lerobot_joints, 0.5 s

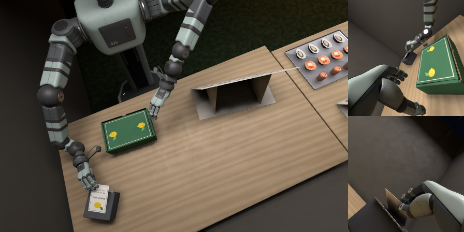R joints 90 26 -4 53 -61 48 -43, 715 -320 886, 86 18 -47, 46 10 88, 0, tips 13 34 104, 18 44 105, 4 42 106, -10 40 102. L joints 132 34 40 117 7 4 -61, 504 42 953, 16 -21 -97, -59 76 -26, 70, tips 13 2 105, 18 -80 106, 4 -81 105, -11 -81 102. Torso joints 671. Base. Camera 863 42 1732, -36 7 -93, 35 93 -6
{"right_j1.pos": 90.3, "right_j2.pos": 25.8, "right_j3.pos": -3.6, "right_j4.pos": 52.9, "right_j5.pos": -61.5, "right_j6.pos": 47.6, "right_j7.pos": -42.6, "right_grip.pos": 0, "right_thumb_x.pos": 13.3, "right_thumb_y.pos": 34.1, "right_thumb_z.pos": 104.0, "right_index_x.pos": 18.0, "right_index_y.pos": 43.9, "right_index_z.pos": 104.7, "right_middle_x.pos": 3.8, "right_middle_y.pos": 42.5, "right_middle_z.pos": 105.5, "right_ring_x.pos": -10.0, "right_ring_y.pos": 39.8, "right_ring_z.pos": 101.8, "left_j1.pos": 131.7, "left_j2.pos": 33.6, "left_j3.pos": 40.0, "left_j4.pos": 116.5, "left_j5.pos": 7.0, "left_j6.pos": 3.8, "left_j7.pos": -60.8, "left_grip.pos": 87, "left_thumb_x.pos": 12.6, "left_thumb_y.pos": 2.2, "left_thumb_z.pos": 104.6, "left_index_x.pos": 17.8, "left_index_y.pos": -80.4, "left_index_z.pos": 105.6, "left_middle_x.pos": 3.7, "left_middle_y.pos": -80.7, "left_middle_z.pos": 105.3, "left_ring_x.pos": -10.9, "left_ring_y.pos": -80.7, "left_ring_z.pos": 102.5, "t1.pos": 671.2, "forward.pos": 0.0, "left.pos": 0.0, "turn_left.pos": 0.0}

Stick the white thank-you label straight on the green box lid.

{"right_j1.pos": 92.8, "right_j2.pos": 26.0, "right_j3.pos": -4.1, "right_j4.pos": 55.2, "right_j5.pos": -61.4, "right_j6.pos": 47.0, "right_j7.pos": -43.0, "right_grip.pos": 0, "right_thumb_x.pos": 13.7, "right_thumb_y.pos": 43.7, "right_thumb_z.pos": 100.5, "right_index_x.pos": 17.6, "right_index_y.pos": 39.8, "right_index_z.pos": 103.1, "right_middle_x.pos": 3.2, "right_middle_y.pos": 39.6, "right_middle_z.pos": 104.4, "right_ring_x.pos": -10.0, "right_ring_y.pos": 38.7, "right_ring_z.pos": 100.7, "left_j1.pos": 131.7, "left_j2.pos": 33.6, "left_j3.pos": 40.0, "left_j4.pos": 116.6, "left_j5.pos": 7.0, "left_j6.pos": 3.8, "left_j7.pos": -60.8, "left_grip.pos": 87, "left_thumb_x.pos": 12.8, "left_thumb_y.pos": 1.3, "left_thumb_z.pos": 104.9, "left_index_x.pos": 17.7, "left_index_y.pos": -79.7, "left_index_z.pos": 105.5, "left_middle_x.pos": 3.8, "left_middle_y.pos": -80.3, "left_middle_z.pos": 105.4, "left_ring_x.pos": -10.9, "left_ring_y.pos": -80.2, "left_ring_z.pos": 102.4, "t1.pos": 671.2, "forward.pos": -0.1, "left.pos": 0.0, "turn_left.pos": 0.0}
